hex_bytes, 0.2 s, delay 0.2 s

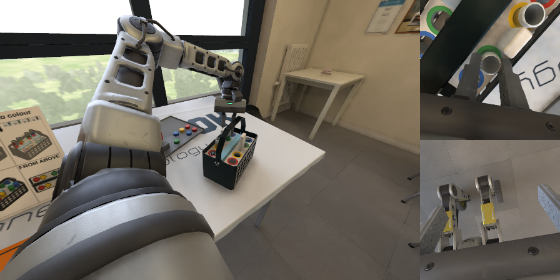R 369 144 -91, 0 100 0, 53 0 -85, 110. L 70 294 470, -3 96 -27, -99 0 11, 23. Base. Head 58 36. Camera 1191, 0 59 81, 100 0 0

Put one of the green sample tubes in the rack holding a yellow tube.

800800800800800800000800800800800800800A87800800800800800
